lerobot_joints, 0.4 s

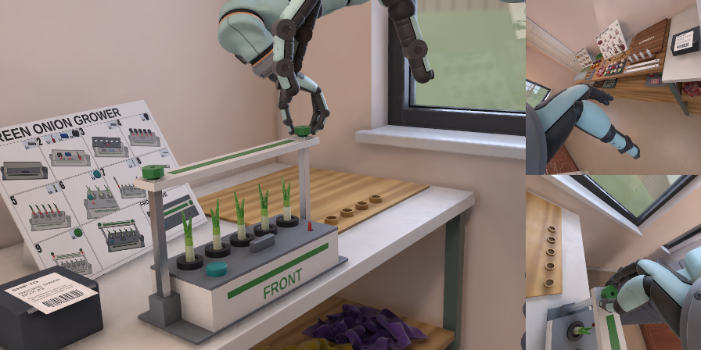R joints 58 87 -72 85 -122 137 -32, 325 -494 236, 0 0 -100, -99 17 0, 21, tips 12 22 105, 20 54 105, 5 58 105. L joints 91 59 -70 119 98 -101 112, 458 115 382, 0 0 -100, -100 0 0, 81, tips 13 10 103, 18 -89 104, 3 -90 105. Torso joints 405. Base. Camera 613 518 421, -20 -95 -25, -97 22 -5
{"right_j1.pos": 58.0, "right_j2.pos": 87.0, "right_j3.pos": -72.1, "right_j4.pos": 85.2, "right_j5.pos": -122.0, "right_j6.pos": 136.8, "right_j7.pos": -31.7, "right_grip.pos": 26, "right_thumb_x.pos": 12.3, "right_thumb_y.pos": 22.3, "right_thumb_z.pos": 104.5, "right_index_x.pos": 19.7, "right_index_y.pos": 54.5, "right_index_z.pos": 105.4, "right_middle_x.pos": 5.4, "right_middle_y.pos": 57.9, "right_middle_z.pos": 105.3, "left_j1.pos": 90.9, "left_j2.pos": 59.2, "left_j3.pos": -70.2, "left_j4.pos": 118.5, "left_j5.pos": 98.3, "left_j6.pos": -100.8, "left_j7.pos": 112.0, "left_grip.pos": 100, "left_thumb_x.pos": 12.7, "left_thumb_y.pos": 10.3, "left_thumb_z.pos": 103.3, "left_index_x.pos": 17.8, "left_index_y.pos": -89.0, "left_index_z.pos": 104.3, "left_middle_x.pos": 3.5, "left_middle_y.pos": -89.5, "left_middle_z.pos": 105.2, "t1.pos": 405.3, "forward.pos": 0.0, "left.pos": 0.0, "turn_left.pos": 0.0}

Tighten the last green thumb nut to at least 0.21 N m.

{"right_j1.pos": 38.7, "right_j2.pos": 90.3, "right_j3.pos": -51.9, "right_j4.pos": 79.0, "right_j5.pos": -93.9, "right_j6.pos": 119.7, "right_j7.pos": 13.5, "right_grip.pos": 6, "right_thumb_x.pos": 15.1, "right_thumb_y.pos": 48.4, "right_thumb_z.pos": 94.4, "right_index_x.pos": 17.7, "right_index_y.pos": 40.8, "right_index_z.pos": 100.2, "right_middle_x.pos": 4.3, "right_middle_y.pos": 44.1, "right_middle_z.pos": 99.0, "left_j1.pos": 90.8, "left_j2.pos": 59.3, "left_j3.pos": -70.2, "left_j4.pos": 118.5, "left_j5.pos": 98.3, "left_j6.pos": -100.7, "left_j7.pos": 111.8, "left_grip.pos": 100, "left_thumb_x.pos": 12.7, "left_thumb_y.pos": 10.3, "left_thumb_z.pos": 103.3, "left_index_x.pos": 17.8, "left_index_y.pos": -89.0, "left_index_z.pos": 104.3, "left_middle_x.pos": 3.5, "left_middle_y.pos": -89.5, "left_middle_z.pos": 105.2, "t1.pos": 405.3, "forward.pos": -0.1, "left.pos": -0.1, "turn_left.pos": 0.0}
